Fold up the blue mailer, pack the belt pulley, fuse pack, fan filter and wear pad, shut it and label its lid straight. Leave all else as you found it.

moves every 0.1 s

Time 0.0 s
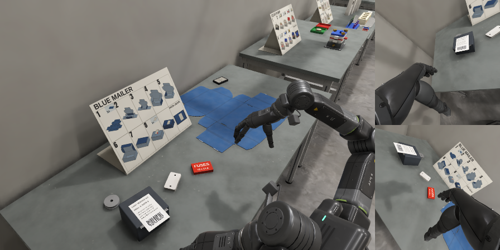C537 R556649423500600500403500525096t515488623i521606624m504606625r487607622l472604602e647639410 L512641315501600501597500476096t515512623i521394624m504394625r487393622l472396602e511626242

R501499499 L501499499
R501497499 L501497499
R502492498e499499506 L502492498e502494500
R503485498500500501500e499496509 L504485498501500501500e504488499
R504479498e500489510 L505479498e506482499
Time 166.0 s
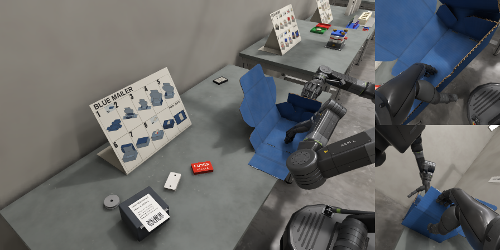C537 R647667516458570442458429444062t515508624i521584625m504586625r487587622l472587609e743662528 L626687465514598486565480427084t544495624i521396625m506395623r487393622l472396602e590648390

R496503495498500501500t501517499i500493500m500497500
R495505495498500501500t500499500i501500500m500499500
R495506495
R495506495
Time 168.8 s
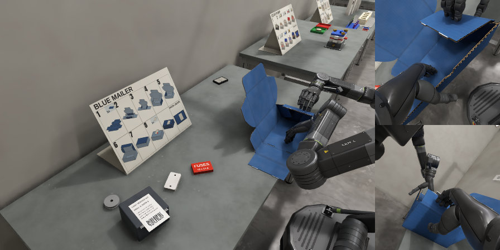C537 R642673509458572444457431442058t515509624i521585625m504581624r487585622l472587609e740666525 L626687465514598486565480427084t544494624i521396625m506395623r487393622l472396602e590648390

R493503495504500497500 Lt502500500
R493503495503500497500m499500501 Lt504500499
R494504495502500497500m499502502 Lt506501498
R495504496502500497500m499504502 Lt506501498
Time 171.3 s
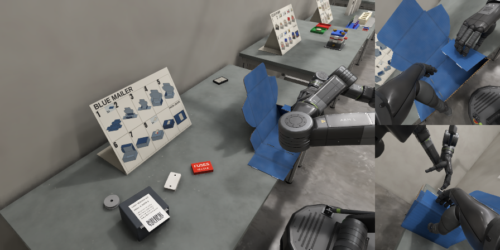C537 R640674507461575447455434440061t515509624i521585625m504586625r487585622l472587609e738665526 L624654469513598487566482427096t517513623i521394624m504393625r487393622l472396602e579621402

L487465517502499502500e495458508
Rm499495500 L485465520502500502500e498469509
L484467522502500502500e500479510
L483468523503500502500e501482511
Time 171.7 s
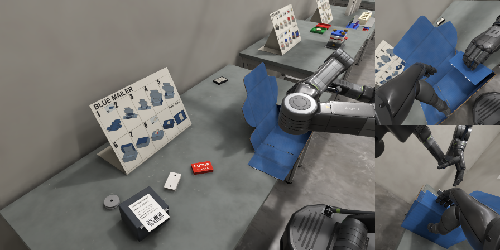C537 R640674507461575447455434440061t515509624i521585625m504585625r487585622l472587609e738665526 L618641478511599490567485427096t515512623i521394624m504394625r487393622l472396602e578608406

Rm500495500 L482470524503499502500
L482473523502499502500
Rm500494500 L482473523502499502500
L482474524502499502500
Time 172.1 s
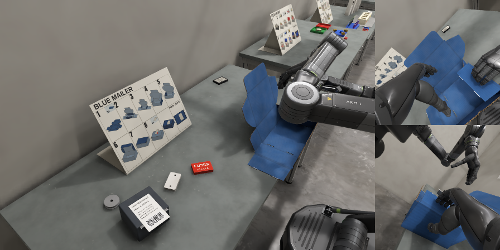C537 R640674507461575447455434440061t515509624i521585625m504585625r487585622l472587609e739665526 L611630488508599493568489427096t515512623i521394624m504394625r487393622l472396602e579601411

L482475526502498502500
L481475528502498502500
L480475529502498502500
L479478529503498502500
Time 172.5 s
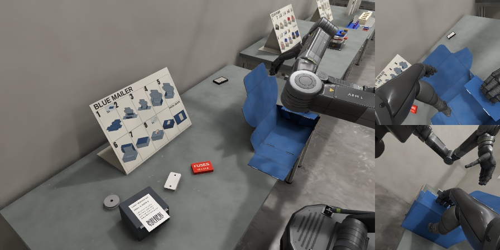C537 R640674507461575447455434440061t515509624i521585625m504585625r487585622l472587609e738665526 L603620499506600495570492429096t515512623i521394624m504394625r487393622l472396602e581595417

L478482530
Rm500494499 L477488529502498502500e508490515
L475494529502498502500
Rm500493499 L472502530502497501500
